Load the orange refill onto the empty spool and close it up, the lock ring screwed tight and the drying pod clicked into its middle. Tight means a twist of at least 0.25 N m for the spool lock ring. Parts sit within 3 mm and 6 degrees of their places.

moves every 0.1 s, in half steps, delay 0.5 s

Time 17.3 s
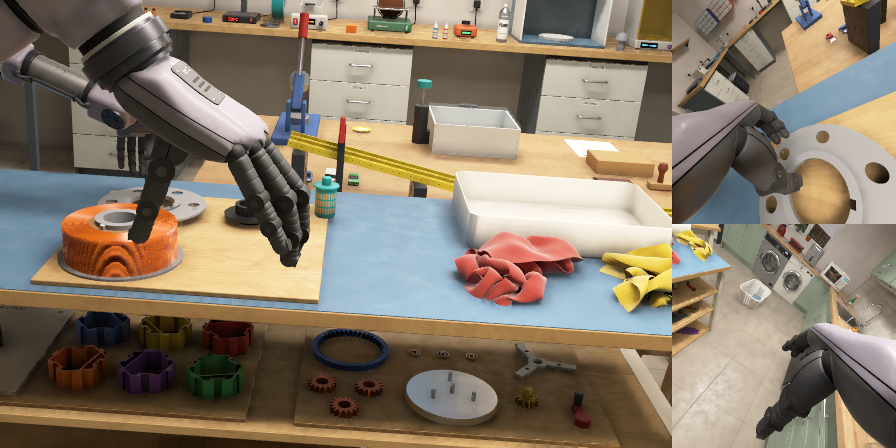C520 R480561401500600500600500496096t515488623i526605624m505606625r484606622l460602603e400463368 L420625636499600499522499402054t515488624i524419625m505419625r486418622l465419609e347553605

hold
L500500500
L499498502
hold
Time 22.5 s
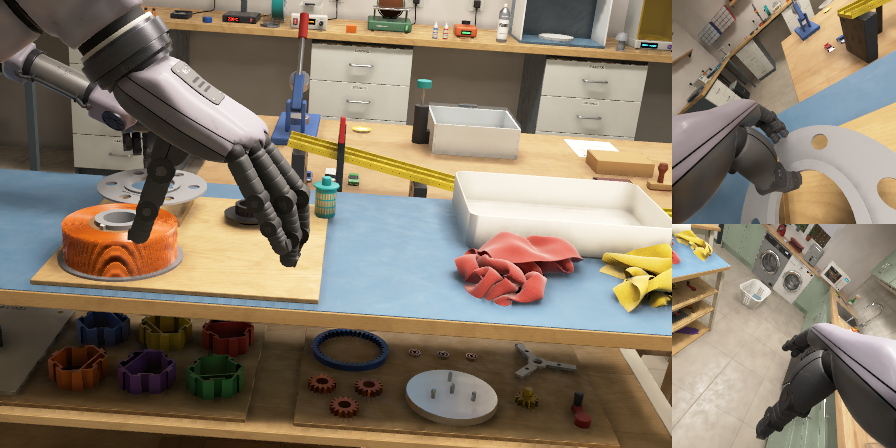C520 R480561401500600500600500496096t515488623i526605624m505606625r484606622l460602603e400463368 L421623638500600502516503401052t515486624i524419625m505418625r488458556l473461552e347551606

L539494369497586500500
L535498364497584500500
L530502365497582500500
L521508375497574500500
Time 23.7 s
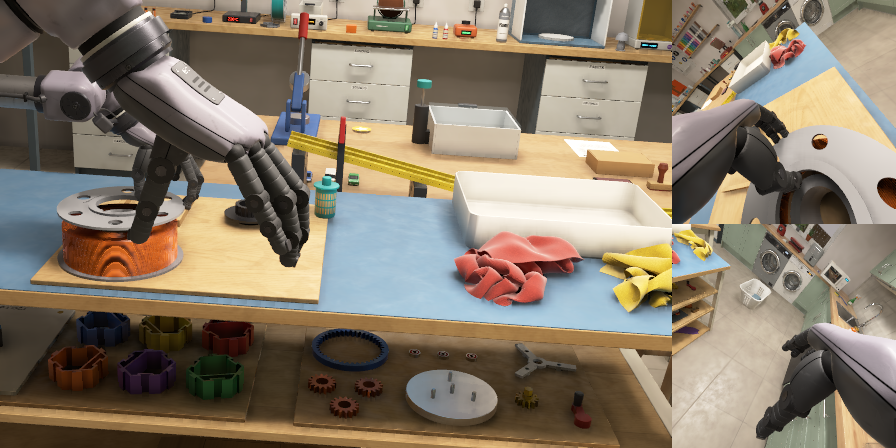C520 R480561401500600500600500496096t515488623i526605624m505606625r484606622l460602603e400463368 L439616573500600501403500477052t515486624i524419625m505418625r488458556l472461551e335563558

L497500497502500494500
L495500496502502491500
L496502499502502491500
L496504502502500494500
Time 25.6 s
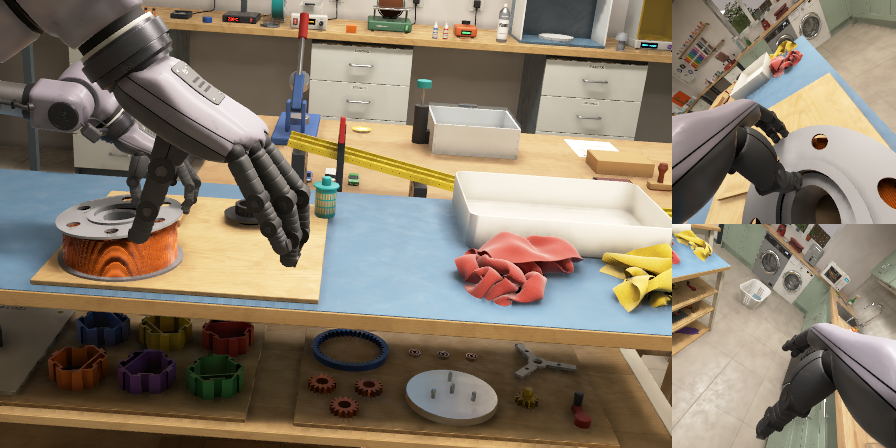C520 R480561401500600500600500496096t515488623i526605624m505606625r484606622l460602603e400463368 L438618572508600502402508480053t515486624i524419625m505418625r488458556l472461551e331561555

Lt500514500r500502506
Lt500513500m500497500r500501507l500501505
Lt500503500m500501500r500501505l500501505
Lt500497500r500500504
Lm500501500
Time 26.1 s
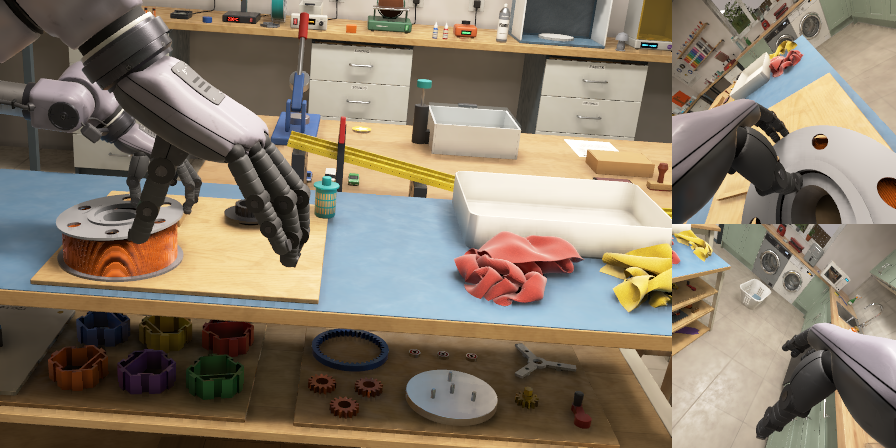C520 R480561401500600500600500496096t515488623i526605624m505606625r484606622l460602603e400463368 L438618572508600502402508480057t515488624i524416626m505415625r488458556l472461551e331561555

Lt500497500
L500494500
L500482500
L507470511500494500500
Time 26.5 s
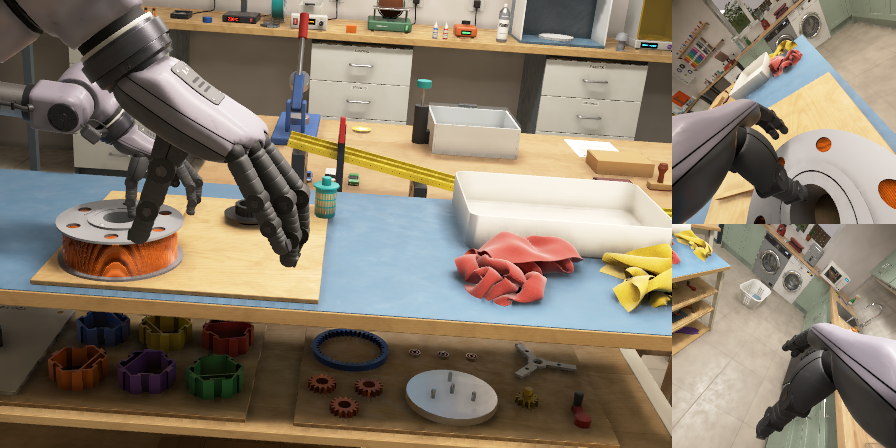C520 R480561401500600500600500496096t515488623i526605624m505606625r484606622l460602603e400463368 L438618572508600502402508480077t515502624i524410626m505409625r489460564l473462557e331561555

L517462527500484500500
L534468548499470502500
L550484569497454503500
L564502590499442504500
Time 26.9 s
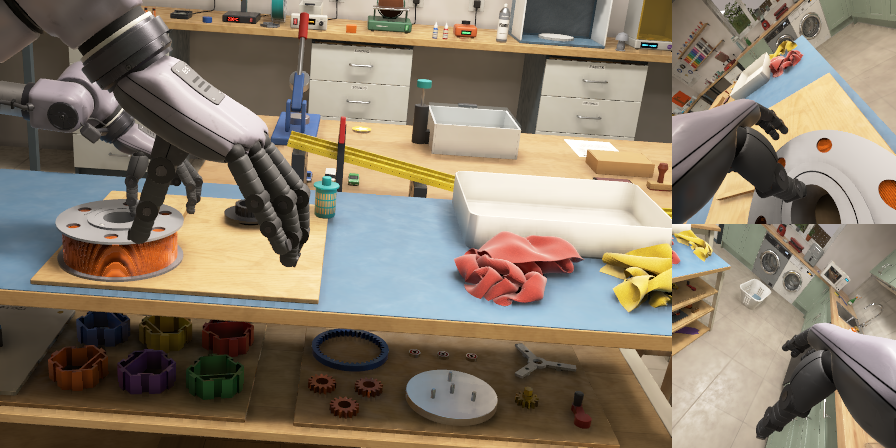C520 R480561401500600500600500496096t515488623i526605624m505606625r484606622l460602603e400463368 L438617572508600503402508480073t515497624i524410626m505410625r489460566l473463559e331561555

L569518599499436504500
L571528603497434503500
L569536599496434505500
L565538594497436503500
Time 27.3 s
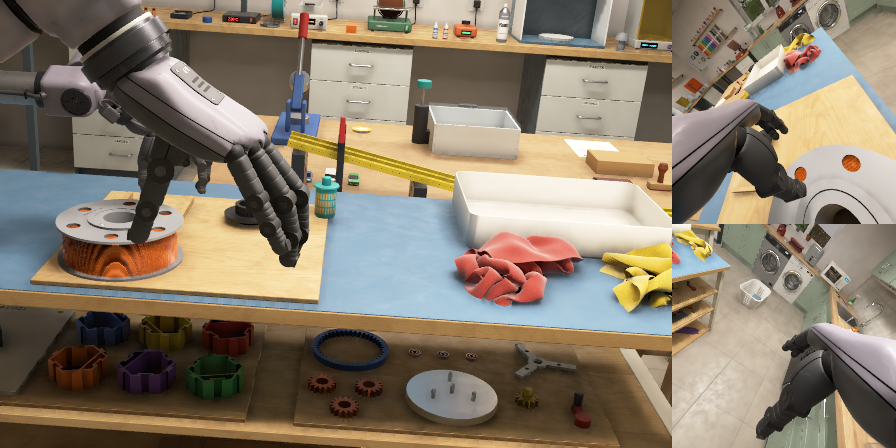C520 R480561401500600500600500496096t515488623i526605624m505606625r484606622l460602603e400463368 L443611579507600503407507464073t515497624i524410626m505410625r489460566l473463559e334562560

L559540586497442503500
L546536570499454502500
L532526546500468500500
L517516524500482500500
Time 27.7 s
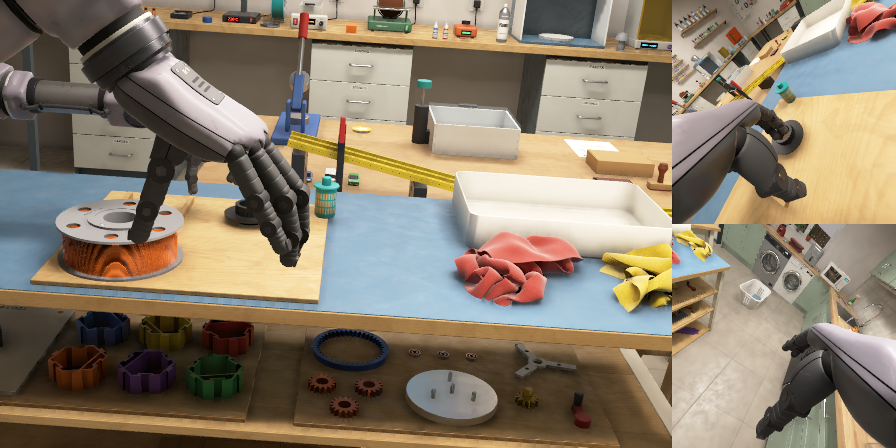C520 R480561401500600500600500496096t515488623i526605624m505606625r484606622l460602603e399463368 L457615600503600502433503426073t515497624i524410626m505410625r489460566l473463559e354568574

L505508509
hold
L498502499502500501500
hold
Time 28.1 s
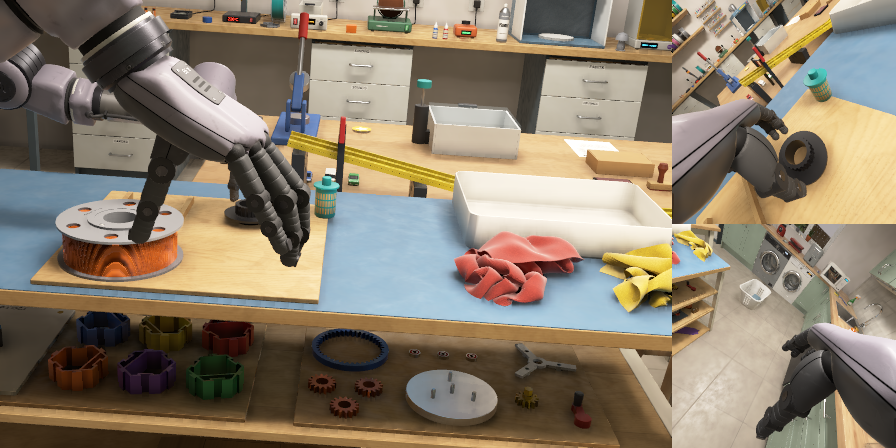C520 R480561401500600500600500496096t515488623i526605624m505606625r484606622l460602603e399463368 L468622617501600500465500406073t515497624i524410626m505410625r489460566l473463559e376569581

hold
L500506500
L500514500t500493500i500503500m500504500r500500499
L501524498t500499500i500501500m500501500r500500501
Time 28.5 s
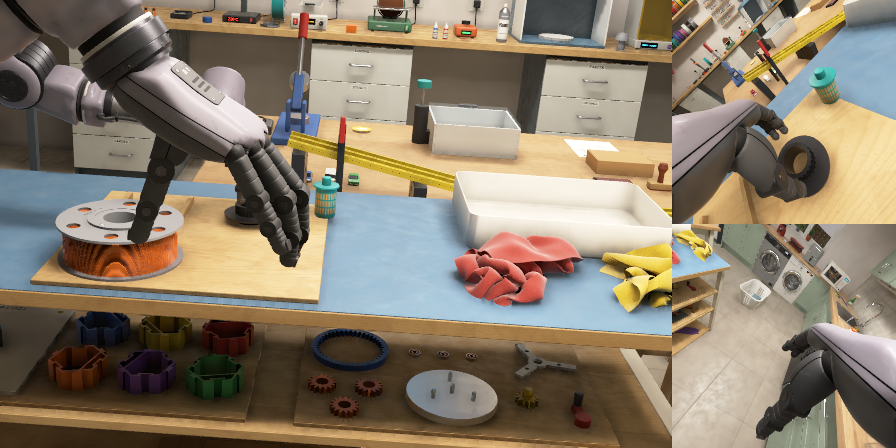C520 R480561401500600500600500496096t515488623i526605624m505606625r484606622l460602603e400463368 L470624619501600500470500404073t515497624i524410626m505410625r489460566l473463559e381569581

L501528498t500495500i500502500m500503500r500501500
L500524500t500502500i500500499m500499500r500500501
L500514500t500501500i500500499
L502506501i500499500
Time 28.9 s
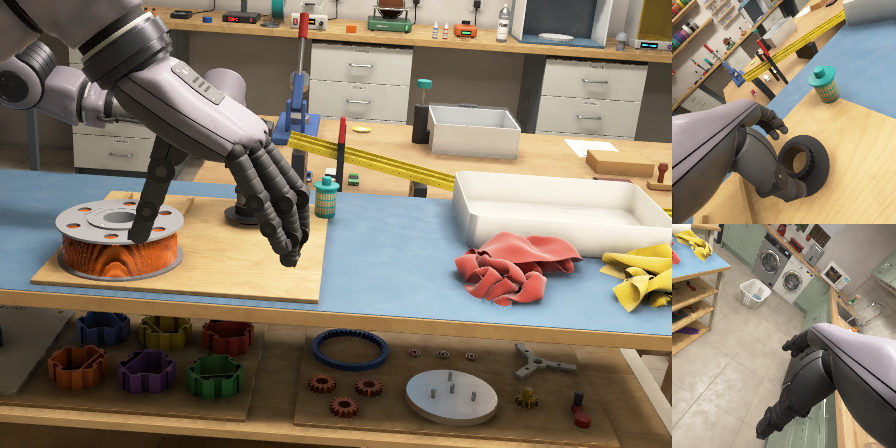C520 R480561401500600500600500496096t515488623i526605624m505606625r484606622l460602603e400463368 L470625618500600500471500404072t515497624i524410626m505410625r489460566l473463559e381569581

hold
L500500500
hold
Lt500499500i500502500m500502500
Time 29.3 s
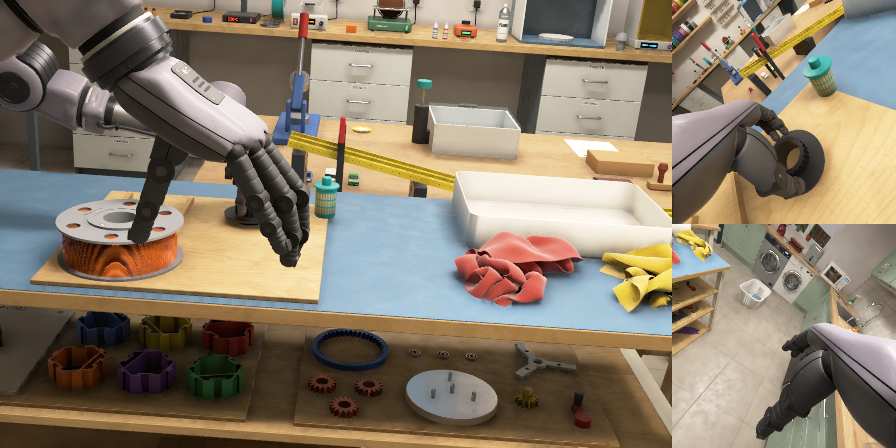C520 R480561401500600500600500496096t515488623i526605624m505606625r484606622l460602603e400463368 L470630618500600500470500404067t515494625i524412625m505412625r489460566l473463559e382569579

Lt500496500i500505500m500505500
hold
Lt500496500i500505500m500505500
Lt500496500i500505500m500505500
Lt500496500i500505500m500505500
Lt500496500i500505500m500505500
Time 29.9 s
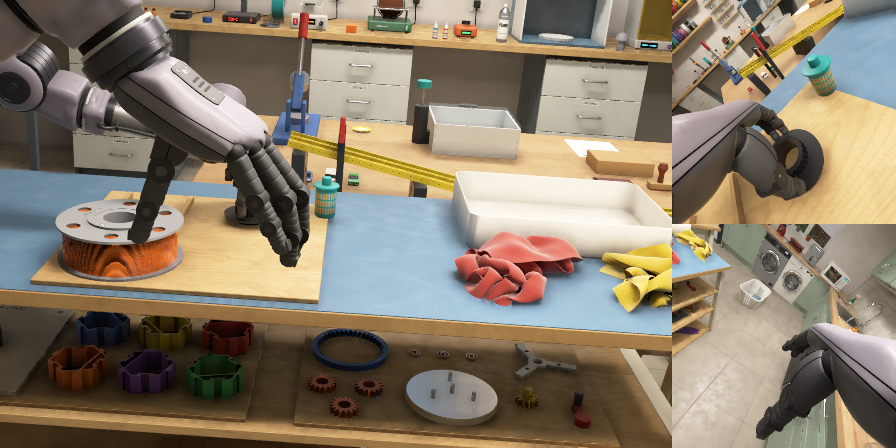C520 R480561401500600500600500496096t515488623i526605624m505606625r484606622l460602603e400463368 L470630618500600500471500404068t515495625i524411625m505411625r489460567l473463559e383569579

Lt500496500i500505500m500505500
Lt500501500i500505500m500502500
Lt500493499i500503500m500503499r500500499
Lt501478497i499508499m500509498r500500497l500500498
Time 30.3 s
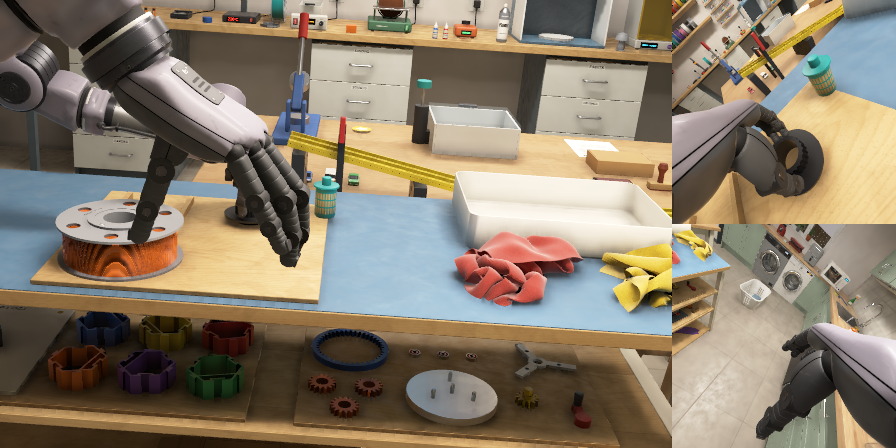C520 R480561401500600500600500496096t515488623i526605624m505606625r484606622l460602603e400463368 L470630618500600500471500404057t515490625i524418625m505418625r489460567l473463559e383569579

Lt502465492i499514497m500515495
L500498500t503464491i499517497m500516495r500500497l500500497
L500492500t504463490i498519496m500519494r500500497
L499480502500498500500r500500497l500500498
L499456502500486500500r500500497l500500498
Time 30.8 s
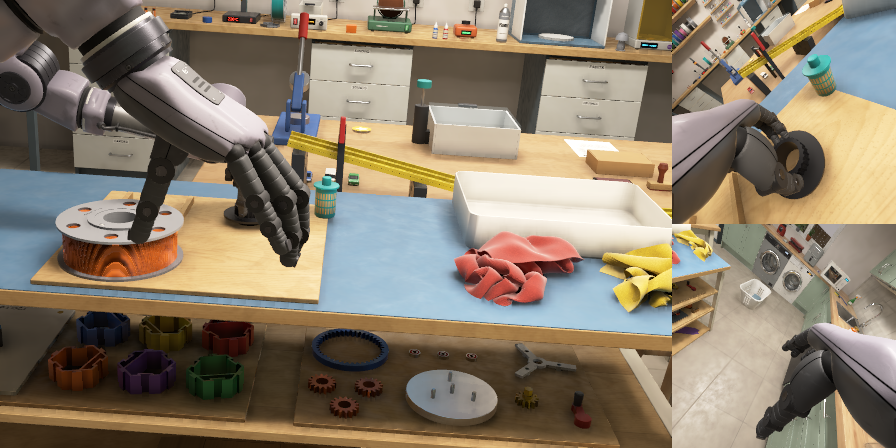C520 R480561401500600500600500496096t515488623i526605624m505606625r484606622l460602603e400463368 L470630618500600500471500404051t515489624i523423626m505422625r489460566l473463559e383569579

L502434501499470502500r500500497l500500498
L503414500499448502500
L503410500500434500500r500499497l500499498
L501426498502440501500
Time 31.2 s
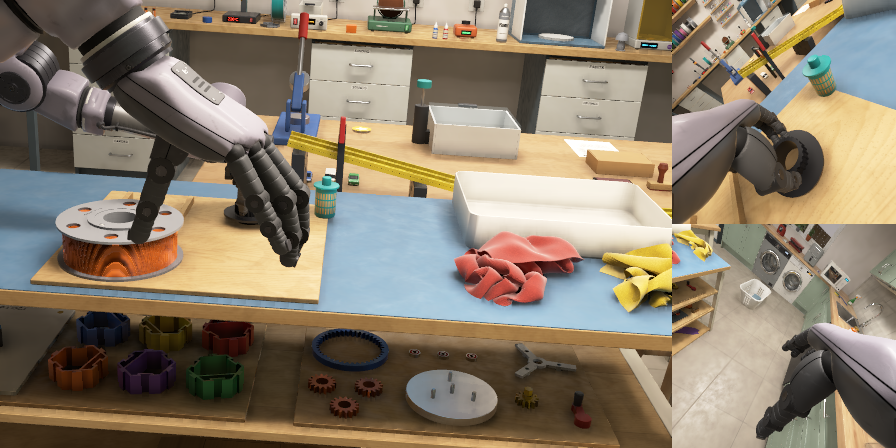C520 R480561401500600500600500496096t515488623i526605624m505606625r484606622l460602603e400463368 L470630618500600500471500404048t514485624i523423625m505423625r489460563l473462556e382569579

L500452500500458503500
L500476500500478503500i498520496r500499499l500499499
L500492500
hold
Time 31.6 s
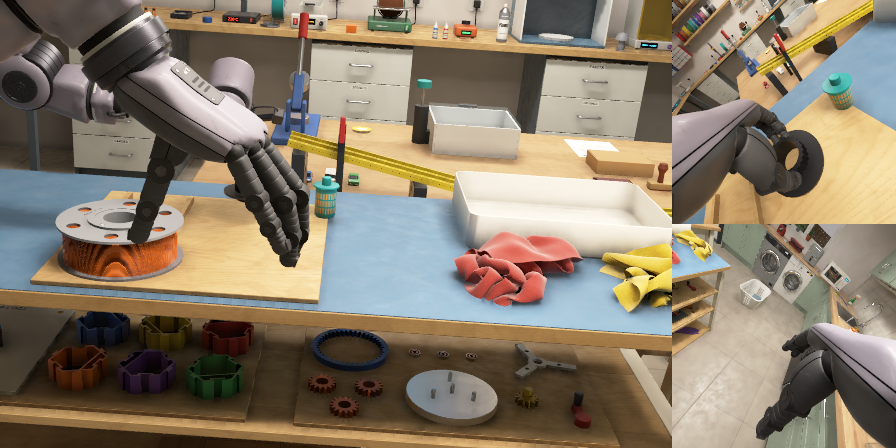C520 R480561401500600500600500496096t515488623i526605624m505606625r484606622l460602603e400463368 L470617619500600500492500400047t514485624i523423625m505423625r489460559l473463554e386568580

Lr500499499l500499499
hold
B497494503
B493484509
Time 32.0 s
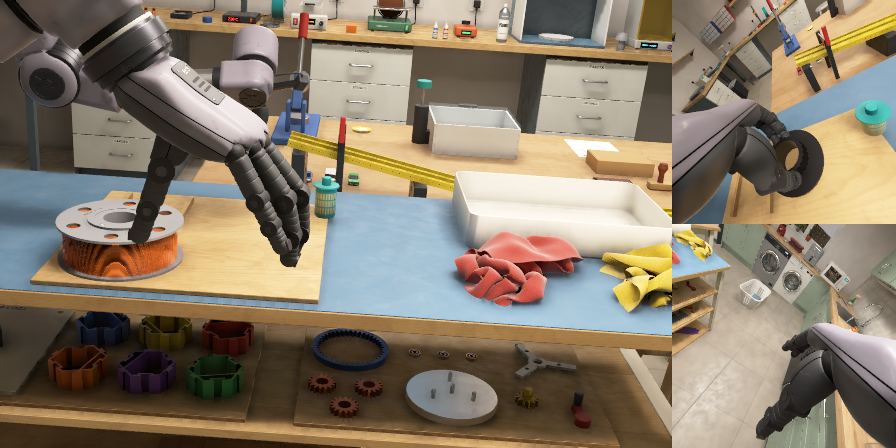C520 R480561401500600500600500496096t515488623i526605624m505606625r484606622l460602603e400463368 L470606618500600500524500403047t514485624i523423625m505423625r488459557l473461552e395567579

B488473516
B483462522
B479454527
B476446531
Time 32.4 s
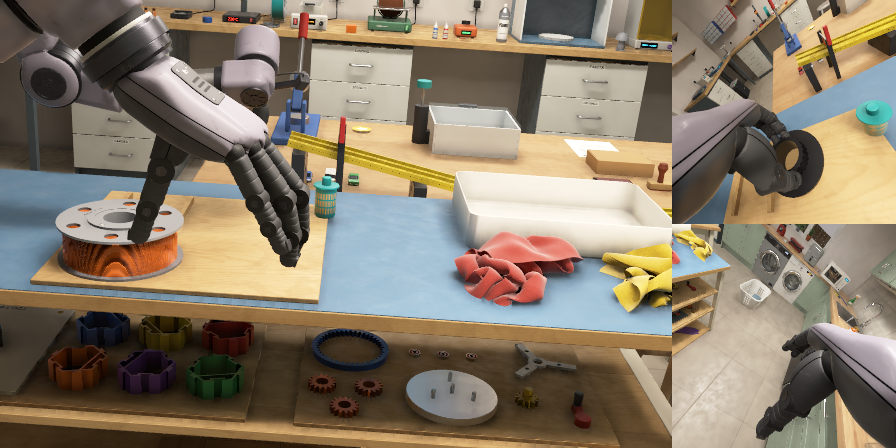C520 R480561401500600500600500496096t515488623i526605624m505606625r484606622l460602603e400463368 L470605618500600500524500403047t514485624i523423625m505423625r488457555l472460551e396567579

Lt506463490 B475442534
B474440535
B474440535
B475444532
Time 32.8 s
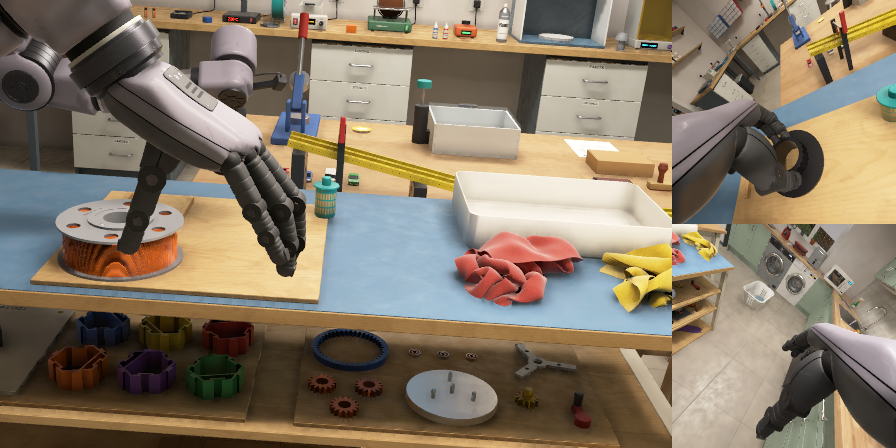C520 R479562395500600500600500501096t515488623i526605624m505606625r484606622l460602603e400463360 L457605611500600500529500404047t514485624i523423625m505423625r488457555l472460551e387567570

B477449530
B481457526
B484464521
Lt503463490m500518495 B488474515
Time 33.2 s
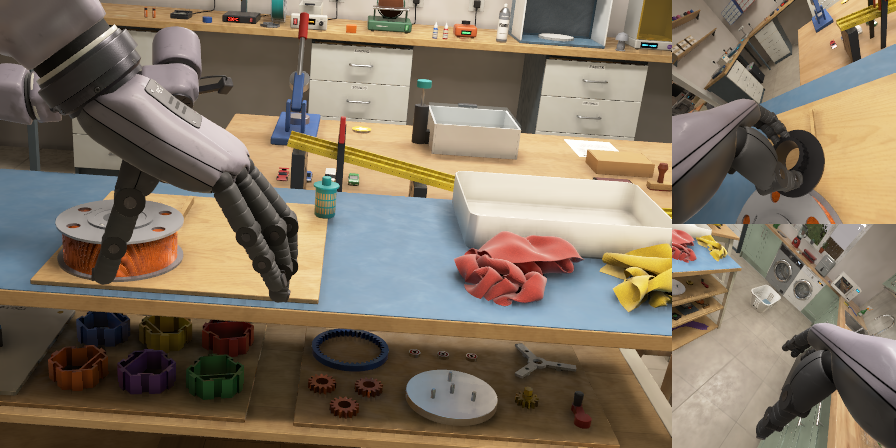C520 R478561382500600500599500511096t515488623i526605624m505606625r484606622l460602603e403462340 L434606595500600500539500408047t516485625i523423625m505423625r488457555l472460551e369567548

L500498503 B493486508
hold
hold
hold
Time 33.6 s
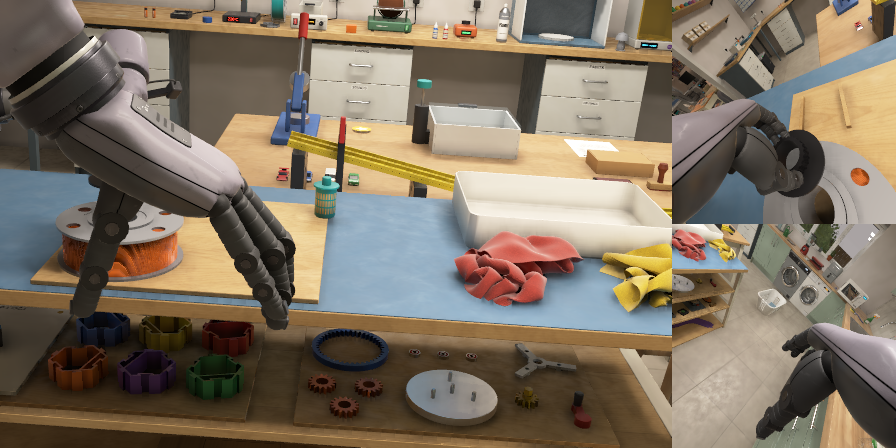C520 R478561371500600500598500520096t515488623i526605624m505606625r484606622l460602603e407463323 L416606580500600500546500411047t517486625i523423625m505423625r488457555l472460551e355567527

hold
Lt502463490
hold
hold
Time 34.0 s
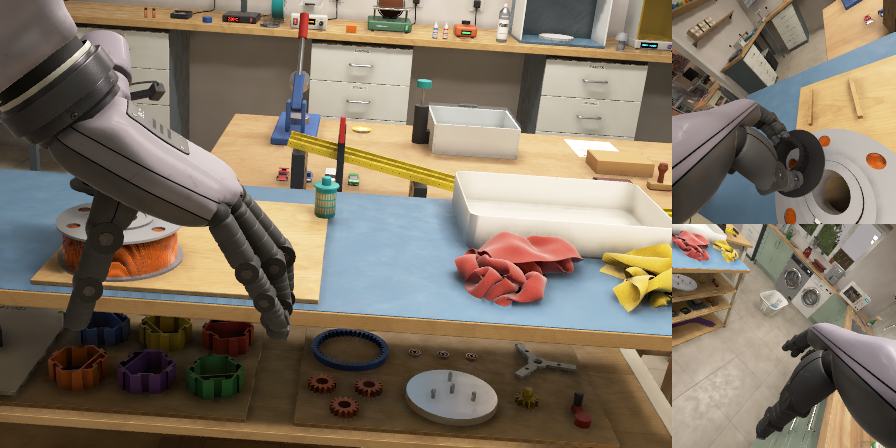C520 R478561369500600500598500522096t515488623i526605624m505606625r484606622l460602603e408463316 L412605576500600500548500412047t516486625i523423625m505424625r488457555l472460551e350567519

L509502492500490500500
L518504481501478498500
L534512468501462498500
L539520462501450498500
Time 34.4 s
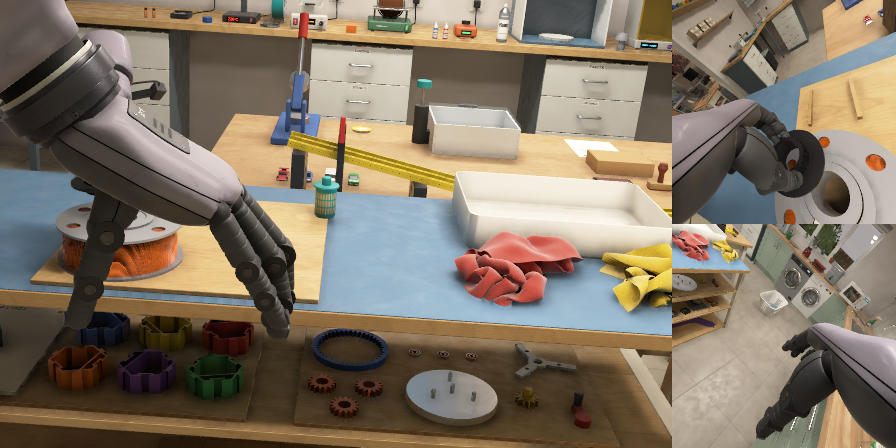C520 R478561369500600500598500522096t515488623i526605624m505606625r484606622l460602603e408463317 L412605577499600500548500412047t516486625i523423625m505423625r488457555l472460551e351567520

L535520466501458498500
L522516476502474501500
L512508489500486500500
L505502497
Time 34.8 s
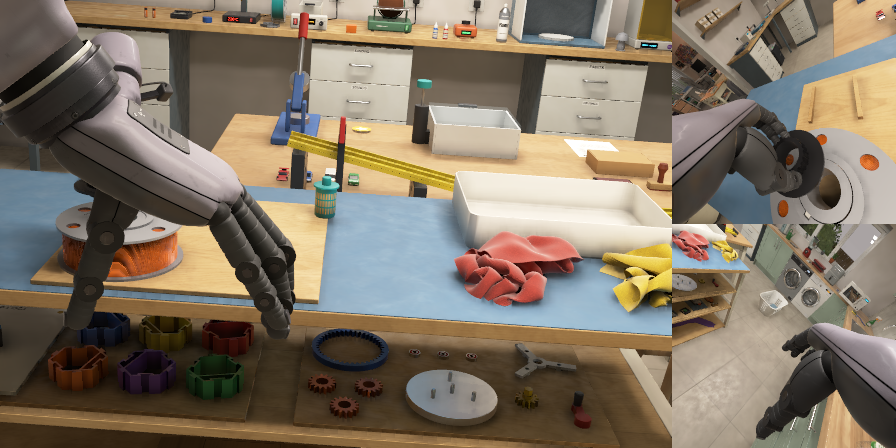C520 R478561369500600500598500522096t515488623i526605624m505606625r484606622l460602603e408463317 L415606574500600501558500418047t515485624i523423625m505423625r488457555l472460551e354566518

hold
hold
hold
hold
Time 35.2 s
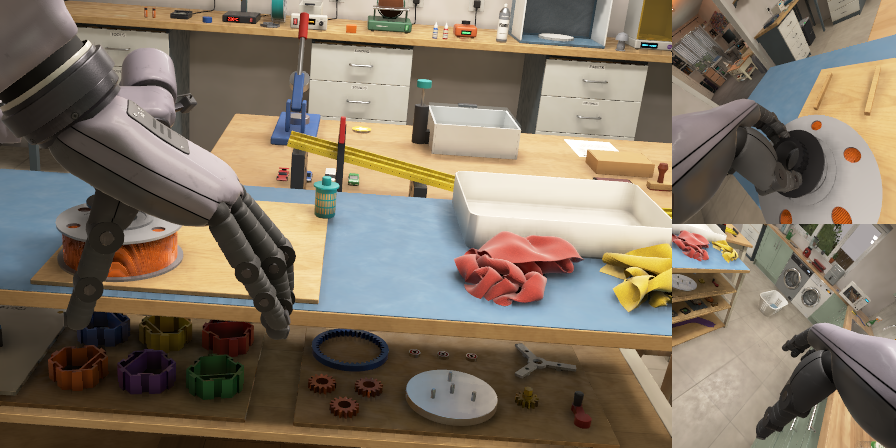C520 R478561369500600500598500522096t515488623i526605624m505606625r484606622l460602603e408463317 L421610568500600502577501437047t515485624i523423625m505423625r488457555l472460551e367564513

hold
L500500503
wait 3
L500502500
L500506500
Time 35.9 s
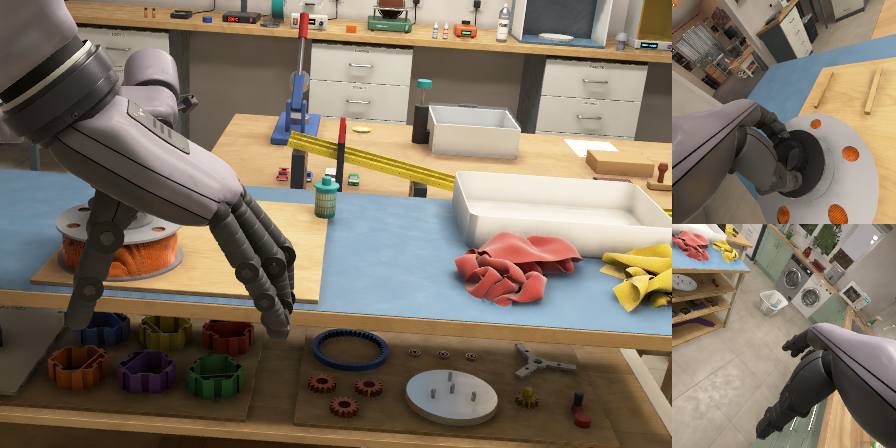C520 R478561369500600500598500522096t515488623i526605624m505606625r484606622l460602603e408463317 L421610568501600501578500438047t515485624i523423625m505423625r488457555l472460551e368563513

L500512500499500502500
L502514501
L502512501
L500510500
L500508500
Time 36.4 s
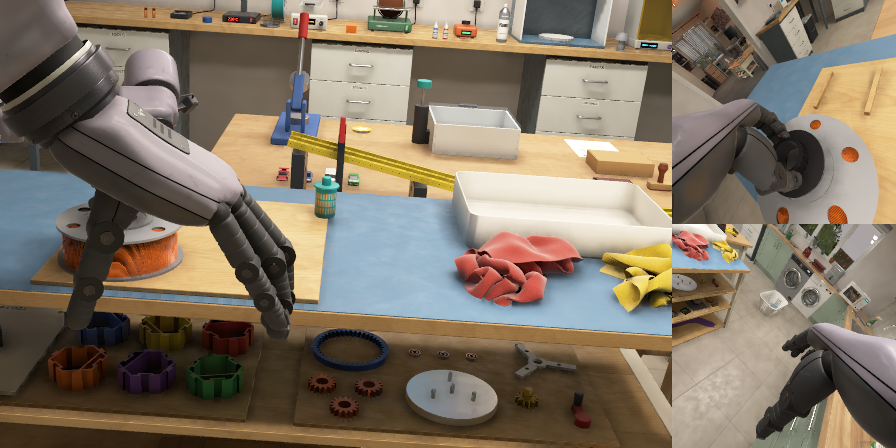C520 R478561369500600500598500522096t515488623i526605624m505606625r484606622l460602603e408463317 L421610568501600501578500437047t515485624i523423625m505423625r488457555l472460551e368563513

hold
L498502499
hold
hold
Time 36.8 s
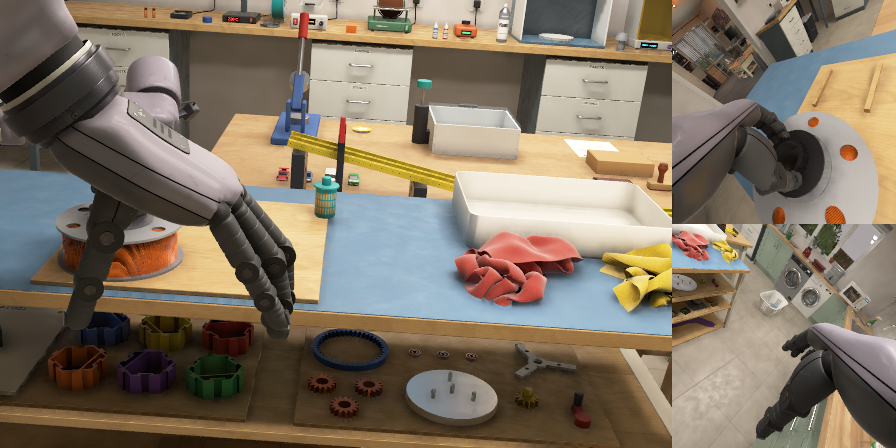C520 R478561369500600500598500522096t515488623i526605624m505606625r484606622l460602603e408463317 L421613568500600501578501438047t515485624i523423625m505423625r488457555l472460551e369563513

L500504500499516502500
L500504500499536502500
L500504500500566500500
L500504500500590500500
L500504500500606500500t505463490i499519496
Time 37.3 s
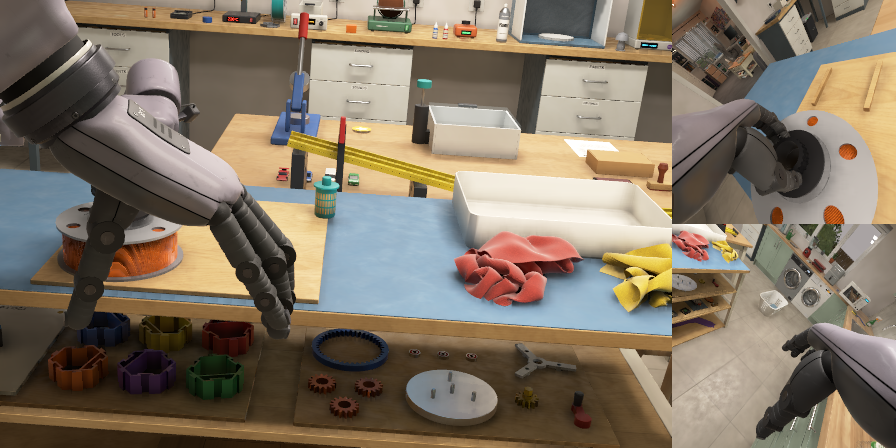C520 R478561369500600500598500522096t515488623i526605624m505606625r484606622l460602603e408463317 L421614568500600501578500438047t515486625i523423625m505423625r488457555l472460551e369563513

L500504500498612499500
L500504500498616499500
L500504500501616498500
L501504498501616498500
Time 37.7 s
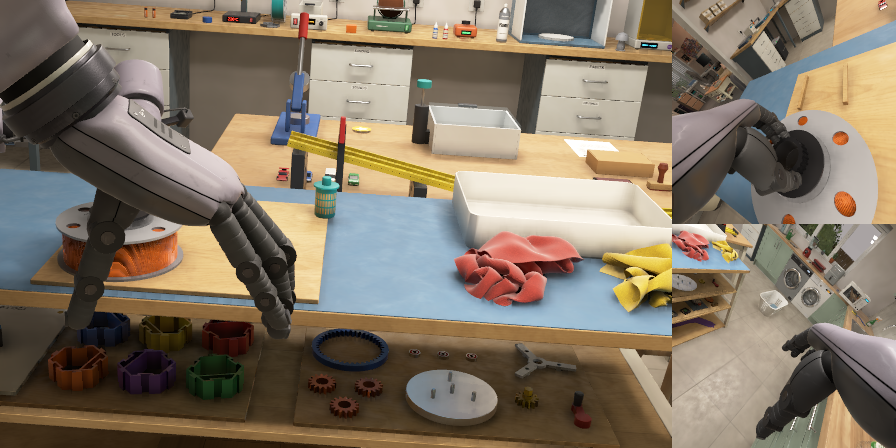C520 R478561369500600500598500522096t515488623i526605624m505606625r484606622l460602603e408463317 L422614568500600500552500414047t514486624i523423625m505423625r488457555l472460551e363566511

L501504498498616499500
L500504497497616500500
L500504497498614499500
L500504497498610499500
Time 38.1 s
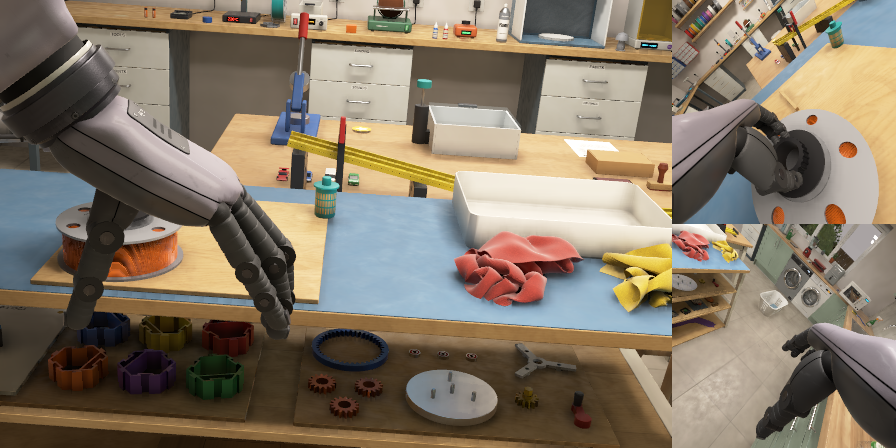C520 R478561369500600500598500522096t515488623i526605624m505606625r484606622l460602603e408463317 L422614568499600500473500404047t515486625i523423625m505424625r488457555l472460551e342570512

L498504499497608500500
L497506497497608500500
L497504497497610500500
L498504499497612500500
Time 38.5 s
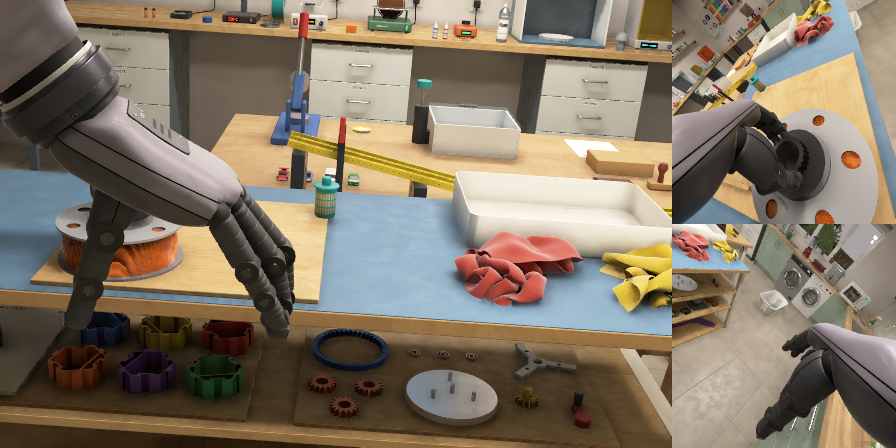C520 R478562369500600500598500522096t515488623i526605624m505606625r484606622l460602603e408463317 L422614568499600501410499457047t516486625i523423625m505424625r488457555l472460551e325564528

L498504499497612500500
L498504499499616502500
L498506499499614502500
L498504499500614503500
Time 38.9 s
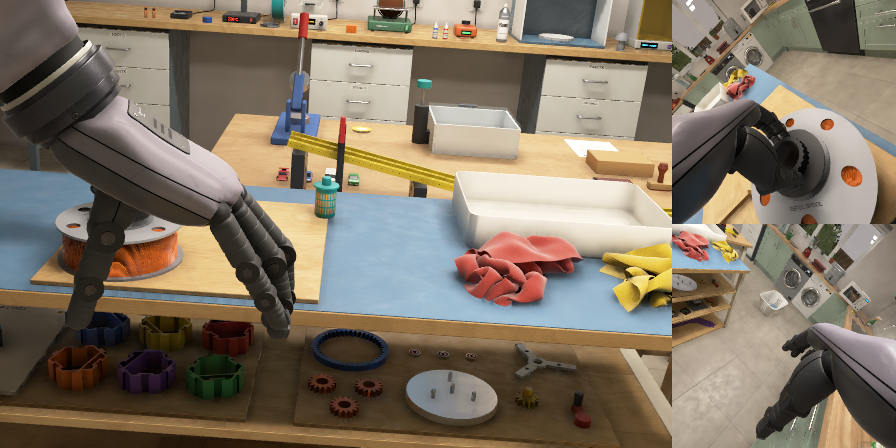C520 R478561369500600500598500522096t515488623i526605624m505606625r484606622l460602603e408463317 L422614568499600501407499536047t516486625i523423625m505424625r488457555l472460551e325554545

L498504499500606503500t501463489m500517495
L498504499499582504500
L498504499500558503500
L498502499502532501500
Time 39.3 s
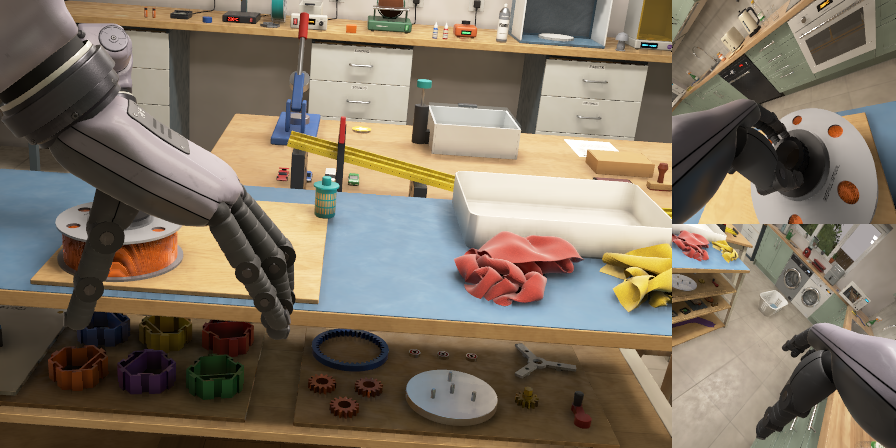C520 R478561369500600500598500522096t515488623i526605624m505606625r484606622l460602603e408463317 L422615568500600501463499593047t517486625i523423625m505424625r488457555l472460551e347552548

hold
hold
Lt502468493i499516497m500515496
L500498497t501486498i500507499m500506499
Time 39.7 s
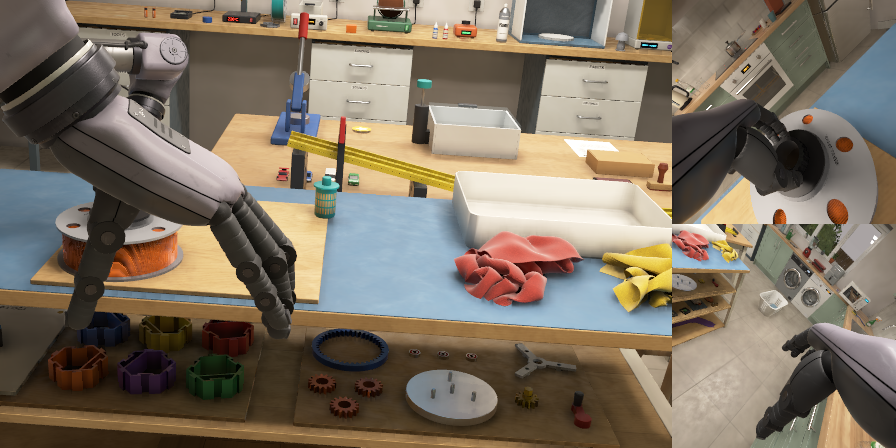C520 R478561369500600500598500522096t515488623i526605624m505606625r484606622l460602603e409463317 L421615568500600500530500595047t516485624i523423625m505424625r488457555l472460551e373547541

L500494497t500501500i500499500m500500501
L500492500500498500500m500499500
L502492501500484500500t500499500
L502496501500466500500t500499500i500499500m500499499
L499500502500438500500t500501500i500498500m500498500
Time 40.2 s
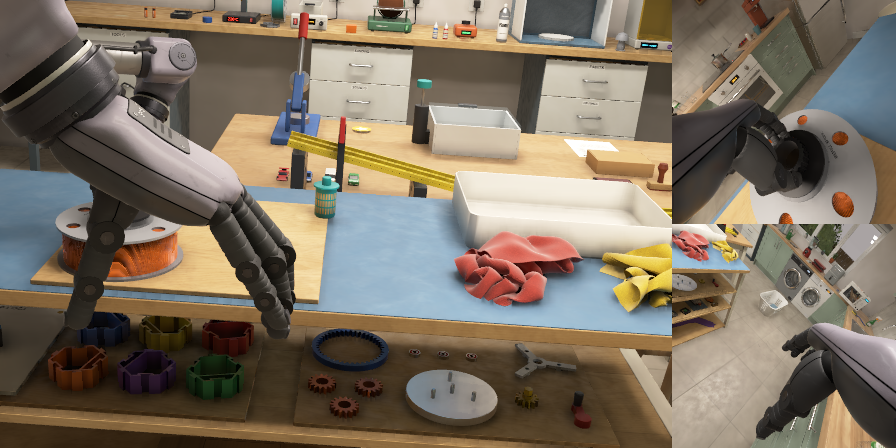C520 R478561369500600500598500522096t515488623i526605624m505606625r484606622l460602603e408463317 L421615568500600500538500592047t515486624i523423625m505424625r488457555l472460551e377546539

L500500503500414500500t501505500i501494500m500494500r500501502l500501502
L497500503500398500500t501507499i501491500m500491500r500501505l500501504
L500500500500392497500t500506500i501491500m500491500r500501506l501502505
L498500499500390497500t500503500i500496500m500495500r500501505l500502505
